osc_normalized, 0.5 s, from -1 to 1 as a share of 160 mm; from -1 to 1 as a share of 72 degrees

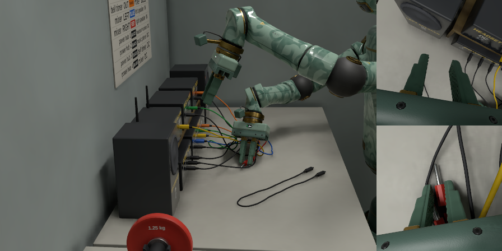R 534 189 16, 12 49 -86, 97 -24 0, 17. L 605 441 285, 42 13 -90, 31 -95 0, 30. Base. Camera 366 1735 622, 21 -93 -30, -98 -21 -4

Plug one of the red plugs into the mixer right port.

[-0.001, 0.003, 0.006, 0.001, -0.002, -0.001, 1.00, 0.000, 0.000, 0.000, 0.000, 0.000, 0.000, 0.45, 0.000, 0.000, 0.000]
